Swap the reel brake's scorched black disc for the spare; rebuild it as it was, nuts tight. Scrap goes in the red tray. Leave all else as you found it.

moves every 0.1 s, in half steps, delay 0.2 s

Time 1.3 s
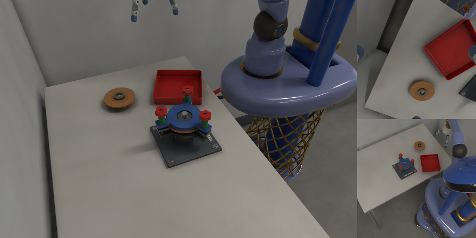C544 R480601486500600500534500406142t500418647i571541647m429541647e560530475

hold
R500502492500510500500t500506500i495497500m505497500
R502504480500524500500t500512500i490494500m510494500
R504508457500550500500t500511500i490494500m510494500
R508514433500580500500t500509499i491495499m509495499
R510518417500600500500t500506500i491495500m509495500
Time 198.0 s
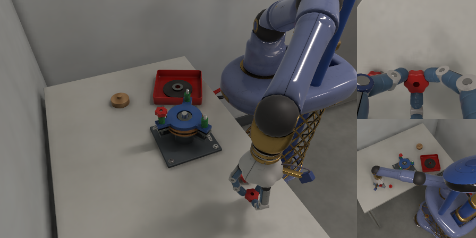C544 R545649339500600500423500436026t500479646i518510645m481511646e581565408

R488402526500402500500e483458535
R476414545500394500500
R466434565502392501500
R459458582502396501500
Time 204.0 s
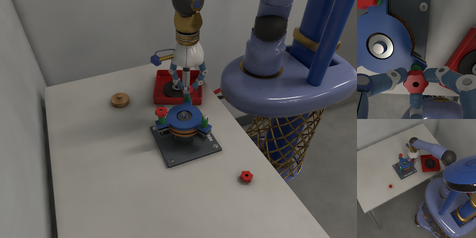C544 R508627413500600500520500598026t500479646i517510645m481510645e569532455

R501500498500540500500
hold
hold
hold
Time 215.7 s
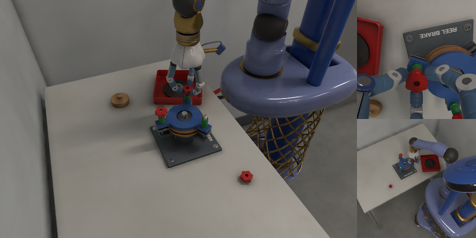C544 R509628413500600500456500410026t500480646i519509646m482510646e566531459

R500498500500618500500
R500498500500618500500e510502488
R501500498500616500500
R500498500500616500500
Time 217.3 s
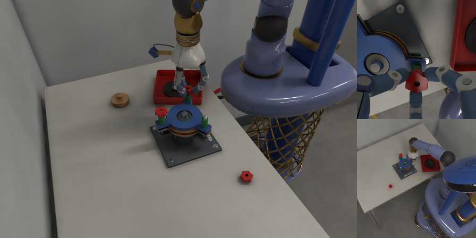C544 R508628413500600500558500581026t500480646i518510646m481510646e570532454

Rt500506497i491497496m509496496
Rt500502499i497499499m503498499
Rt500499500i500500499m500499500
Rt500499500i501500500m499500500
R500500500500494500500t500499500i501501500m499501500
R500500500500462500500t500498500i501501500m498501500
R500500500500428500500t500494500i505503500m495503500
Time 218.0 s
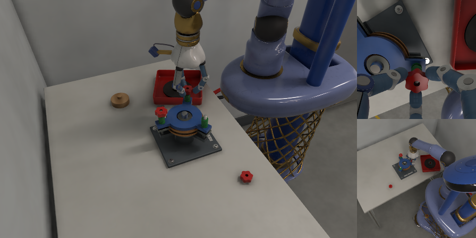C544 R508628413500600501559500581030t500478646i520511647m479511647e571532453

R499500502500404500500
R499500502500390500500t500496500m497503500e498498506
R500498500498384499500
R502498501500382500500t500499500
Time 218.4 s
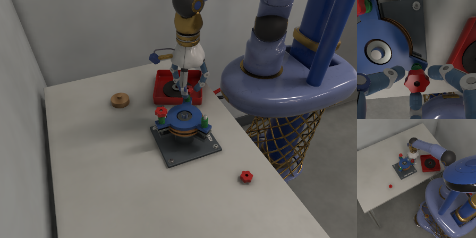C544 R508628413500600501515499599039t500473646i524513647m476513647e569532455

R499500502500382500500
R500500500500382500500
R500500500500382500500
R500500500501382498500
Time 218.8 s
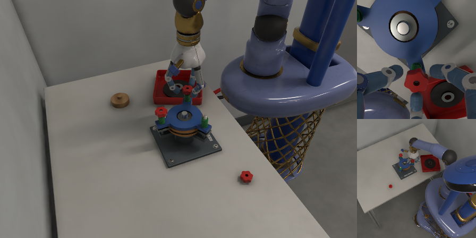C544 R508628413499600500433500574042t500471646i525514647m475515647e568531456

R500500500501382498500
R500500500500384500500
R499498502500384500500
R500498500500382500500
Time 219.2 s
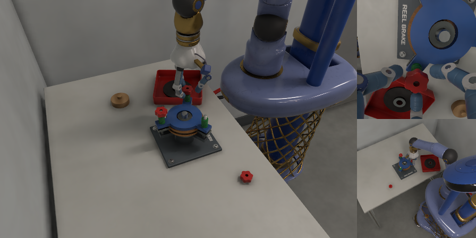C544 R508628412500600500400500494042t500471646i525514647m475515647e567531458

R500500500500382500500
R500500500500382500500
R500500500500382500500
R500500500500384500500
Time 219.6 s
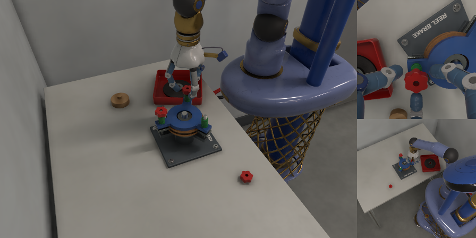C544 R509628412500600500442500418042t500471646i525514647m475515647e566531460

R500500500500384500500
R500498500500382500500e501500498
R500498500500382500500
R500500500500382500500
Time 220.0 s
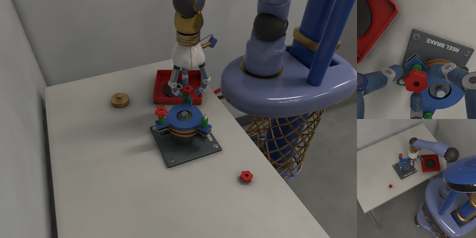C544 R509628413500600500527500404042t500471646i525514647m475515647e565531461

R499500502500384500500
R500500500500386500500t500503500i497499500m503498500
R500500500500394500500t500508500i492496500m508495500
R500500500500412500500t500502500i498499499m503499499
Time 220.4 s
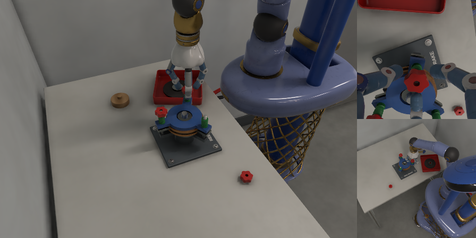C544 R509628413501600500592499461042t500471646i525514647m475515647e564531461

R500498500500448500500t500505498i492496497m508495497
Rt500504500i496498500m504498500
R500500500i500500501m499500501
R500500500499506502500t500499501i499500500m501500500
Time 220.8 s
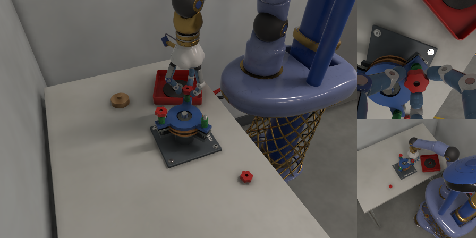C544 R509628413501600500597499523031t500476646i520512646m480512646e564531462

R500500500500538500500t500503498i493496496m508496496
R502500501500574500500t500508495i486492493m515492492
R500500500500598500500t500510495i485493493m514491492
R500500500500610500500t500511495i484493492m514491492
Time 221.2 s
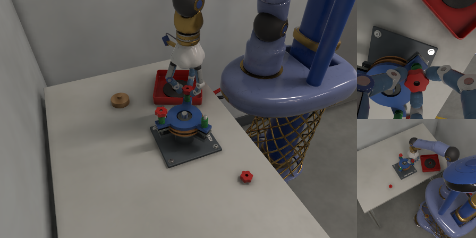C544 R509628413500600500599500512029t500478647i520511646m481511647e564531462

R500500500500616500500
R500498500500618500500i484494493m514491493
R500498500500618500500t500510496
R500500500500618500500
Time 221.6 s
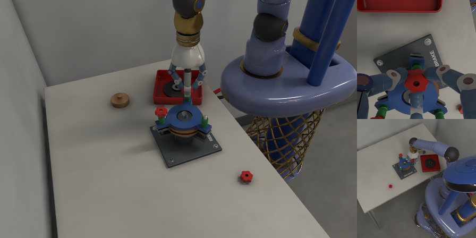C544 R509628413500600500578500437026t500479645i519510645m482510645e564531461

R500500500500618500500
R500498500500618500500e509502490
R500498500500618500500
R500500500500618500500
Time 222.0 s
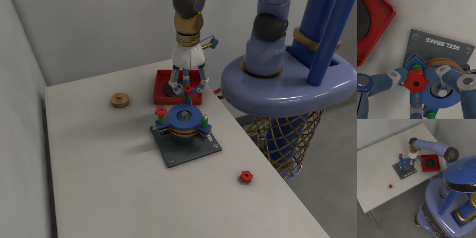C544 R509628412500600500499500400026t500479645i519510645m482510646e565531460

R499500502500618500500
R500498500500618500500
R500498500500618500500
R500500500500618500500
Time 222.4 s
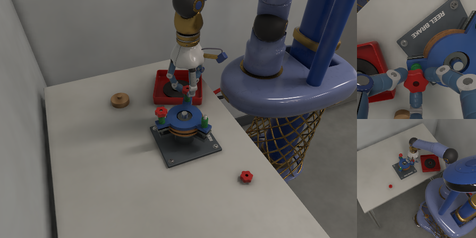C544 R508628412500600500422500438026t500479646i519510646m482510646e566531458

R500500500500618500500
R500498500500616500500
R500498500500616500500
R500500500499618502500
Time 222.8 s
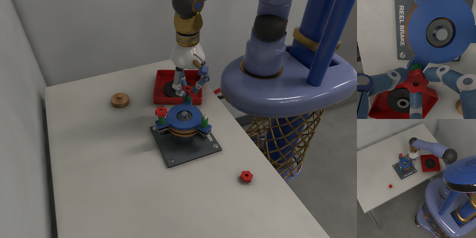C544 R508628412500600500403500522026t500479646i518510646m481510646e567532457

R502500501499618502500e512500489
R502498501500618500500
R500500500500618500500
R500500500500616500500
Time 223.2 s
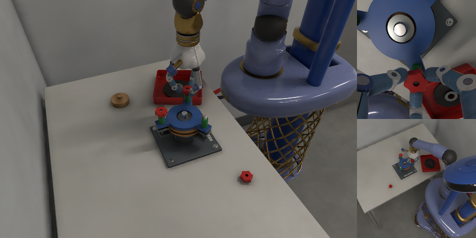C544 R508628413500600500456500590026t500479645i518510646m482510646e569532456

R500498500500604500500
R500498500500588500500
R500500500500552500500
R500500500500518500500
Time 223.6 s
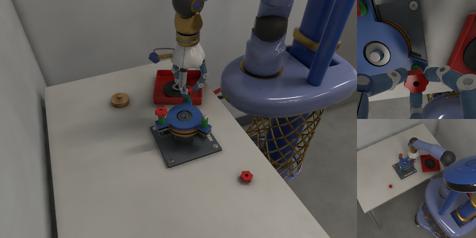C544 R508628413500600500539500592026t500479645i519510646m482510646e570532454

R500498500
hold
hold
hold
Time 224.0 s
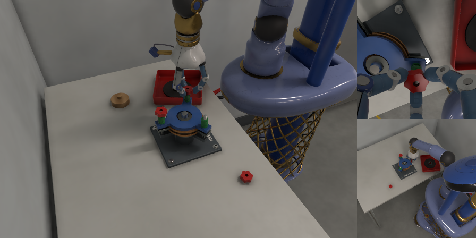C544 R508628413500600500559500580026t500479645i519510646m482510646e571532453

Rt500508497i488496495m511494495
Rt500503499i496498498m504498498
Rt500499500i501500500m499500500
R500498500500494500500t500499500i501500500m499500500
R500500500500470500500t500498500i501501500m499501500
R500500500500442500500t500498500i502501500m498501500
R500500500500414500500t500496500i503502500m497502500
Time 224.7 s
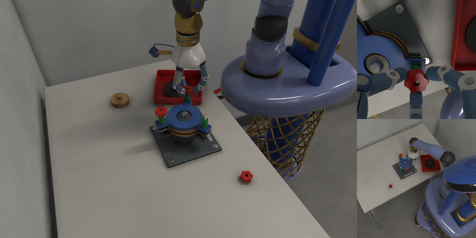C544 R508628413500600500555500583030t500477646i520511646m480511646e571532453

R500500500500394500500t500497500
R500500500500386500500i502502500m497502500
R502500501500384500500t500498500i502501500m498502500
R502498501500384500500i502501500
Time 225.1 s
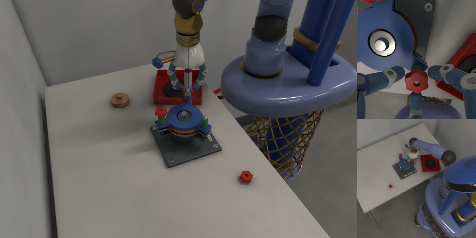C544 R508628413500600500490500599037t500474646i523513646m477512646e569532455

R500498500500384500500
R498500499500384500500
R498500499500384500500
R499500502501386498500t500499500
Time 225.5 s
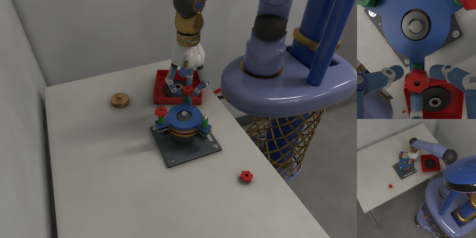C544 R508628412499600500417499555041t500472646i525514646m475514646e568531457

R499500502501386498500
R500500500500384500500e500500500
R500500500500384500500
R502500501500384500500
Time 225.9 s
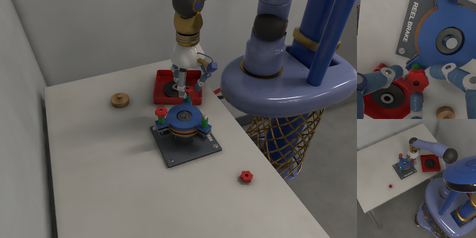C544 R508628413500600500404500471042t500471646i525514646m475514646e566531458

R499498502500384500500
R500498500500384500500
R500500500500384500500
R500500500500384500500
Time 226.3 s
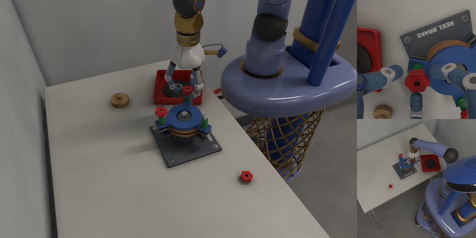C544 R509628413500600500462500408042t500471646i525514646m475514646e566531459

R500500500500384500500
R500500500500386500500
R498500499500386500500
R500498500500384500500
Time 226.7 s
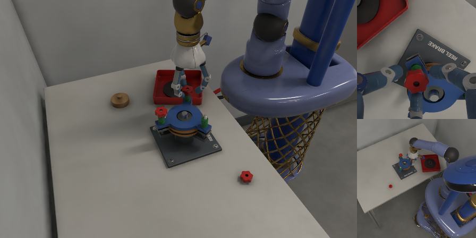C544 R509628413500600500547500412042t500471646i525514646m475514646e565531460

R500498500500386500500t500501500i498499500m502499500
R500500500500404500500t500507500i494496500m507496500
R500500500500426500500t500510500i490495500m510494500
R500500500500458500500t500511500i490495500m510494500
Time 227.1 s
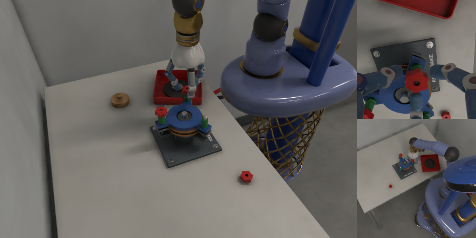C544 R509628413500600500597500477040t500472646i524514646m476514646e564531461

Rt500508501m502499500
Rt500504497i493495496m508496495
R502502501500506500500t500510494i486490491m517492490
R502502501500530500500t500514491i481487487m522488486
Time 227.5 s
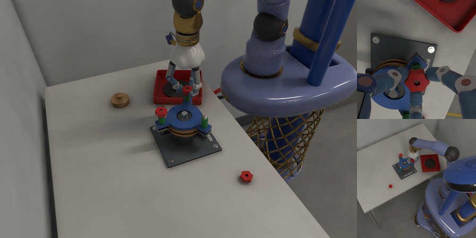C544 R508628413500600500600500503028t500479648i518512648m480511648e563531462

R500500500500560500500t500510495i488492493m515493493
R499498502500588500500i488494494
R499498502500606500500t500511495i485493492m515491492e509500492
R499498502500614500500t500513495i483492491m517489491
